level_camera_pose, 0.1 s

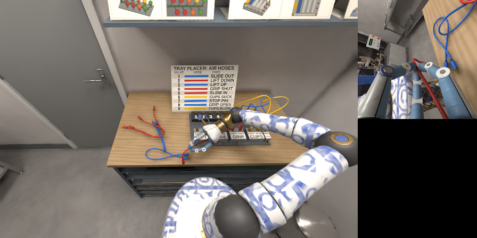R 61 599 331, -80 45 -40, 40 89 20, 5, tips 0 -13 146, 8 6 147, -7 4 147. Base. Head 0 50. Camera 735, 0 77 64, 100 0 0
R515650333420545460540589520005t500500500i500500500m500500500 B500500500 E500500

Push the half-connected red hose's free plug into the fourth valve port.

R515650333420545460540589520004i500497499
